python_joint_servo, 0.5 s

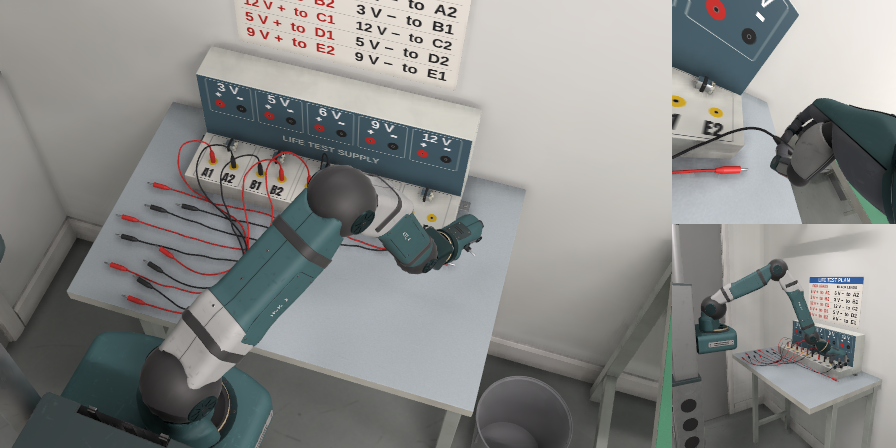R joints 29 53 104 -30 2, 619 -294 83, 25 -11 -96, 83 -49 27, 0, tips 18 36 106, 19 56 107, 7 45 62. Torso joints 706. Base. Camera -316 -374 1517, 52 20 -83, 36 -93 0
arm.servo_j([0.510, 0.923, 1.819, -0.520, 0.034])
arm.gripper.move(0.000)
arm.move_thumb(0.018, 0.036, 0.106)
arm.move_index(0.019, 0.056, 0.107)
arm.move_middle(0.007, 0.045, 0.062)
torso.move(0.706)
base.move(0.000, 0.000, 0.000)

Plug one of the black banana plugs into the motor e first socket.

arm.servo_j([0.473, 0.952, 1.886, -0.768, 0.384])
arm.move_thumb(0.019, 0.041, 0.104)
arm.move_index(0.020, 0.050, 0.103)
